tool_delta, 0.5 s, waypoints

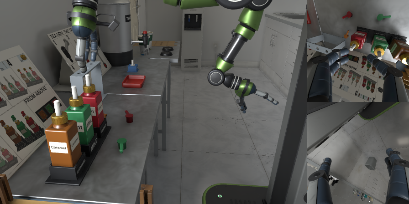R 462 483 1027, 66 75 7, -63 50 60, 126, tips 0 -75 146, 12 74 147, -12 74 147. L -188 179 687, -14 95 28, -6 27 -96, 44, tips 0 31 146, 12 -30 147, -12 -30 147. Base. Camera 1217, -1 41 91, 100 2 0

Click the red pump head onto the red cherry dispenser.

R500500500i500500500m500500500 L541438552506466401501t500500500i500500500m500499500 B500500500
